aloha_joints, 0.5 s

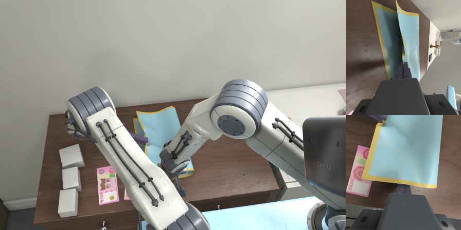R joints -56 52 107 -59 17 108, 591 159 15, 31 2 -95, 7 -100 0, 0. L joints 29 70 79 50 72 -60, 730 232 45, 5 -81 -59, 4 -59 81, 2. Torso joints 694. Camera 75 224 942, 64 -9 -76, -15 -99 0
[0.512, 1.214, 1.378, 0.876, 1.251, -1.050, 0.02, -0.969, 0.916, 1.875, -1.026, 0.292, 1.880, 0.00, 0.694]

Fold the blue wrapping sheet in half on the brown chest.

[0.585, 1.447, 1.115, 0.957, 1.536, -1.074, 0.00, -0.967, 0.926, 1.869, -1.035, 0.290, 1.886, 0.00, 0.694]
